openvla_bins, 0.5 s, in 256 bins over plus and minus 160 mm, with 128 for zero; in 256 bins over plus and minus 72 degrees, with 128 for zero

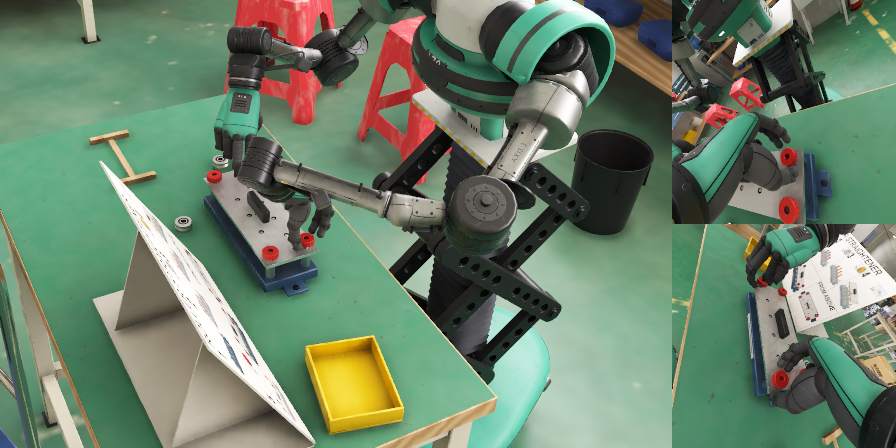R -162 -110 1690, -5 78 62, -12 61 -78, 36, tips 15 21 125, 24 73 126, 6 72 125, -10 40 66, -21 39 59. L -48 20 1534, -5 78 62, -60 47 -65, 36, tips 15 -21 124, 24 -72 125, 6 -72 125, -10 -40 66, -21 -39 59. Base. Camera 1053, 5 -78 -62

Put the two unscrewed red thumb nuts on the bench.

128 128 128 128 128 128 97 128 128 128 128 128 128 128 128 128 128 128 128 128 128 128 129 129 127 126 158 152 96 128 128 128 128 128 128 128 128 128 128 128 128 128 128 128 128 128 128
